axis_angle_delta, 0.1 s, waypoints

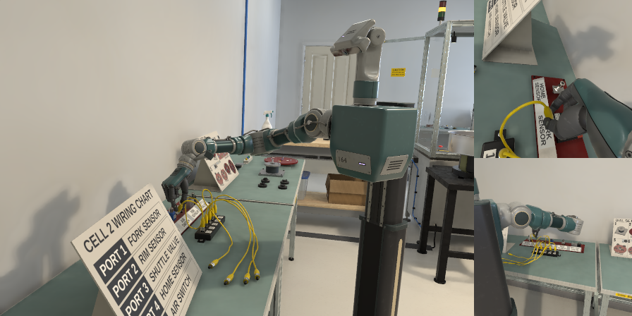R 503 -384 120, -3 16 -99, 97 25 1, 2, tips 16 34 124, 16 58 126, 6 45 62, -10 43 55, -22 42 51. Base. Camera 1013 789 535, -53 -83 -18, -85 53 3

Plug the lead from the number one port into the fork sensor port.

position: -0.6 -1.7 0.1; rotation: 0.38 0.06 -0.92 18.4; gripper: 0.0; thumb: 0.3 1.9 -0.7; index: 0.4 -1.9 -0.7; middle: 0.0 0.0 0.0; ring: 0.0 -0.1 0.1; little: 0.1 -0.1 0.1
base: 0.0 0.0 0.0
